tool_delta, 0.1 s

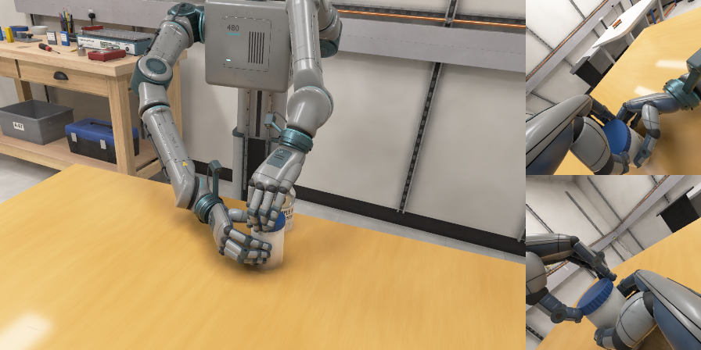R 34 450 623, 97 16 -18, -18 -2 -98, 55, tips 17 11 123, 21 81 123, 4 81 123, -12 82 120, -28 77 107. L 27 401 631, 1 100 -1, 61 0 79, 57, tips 15 -14 122, 21 -85 123, 4 -87 124, -13 -82 120, -28 -92 103. Camera 507, 3 45 89, 100 -6 0

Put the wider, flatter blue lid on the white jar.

R499500502500500501485t501535489i500478497m500487497r500496500l500498500 L499503504501500554485t501472493i499505500m502523496r500502500l500502501
